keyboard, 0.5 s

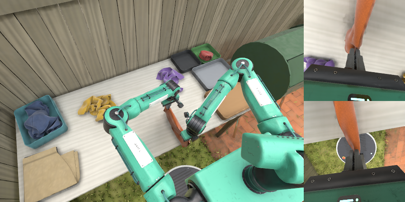R 229 926 322, 0 100 0, 90 0 44, 2. L 124 925 538, 0 100 1, -90 0 -44, 2. Base. Camera 1067, 2 85 53, 100 -2 0

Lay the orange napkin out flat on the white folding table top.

R> a23 f24 s10 i1 l4 L> a23 f23 s12 i1 l4 x1
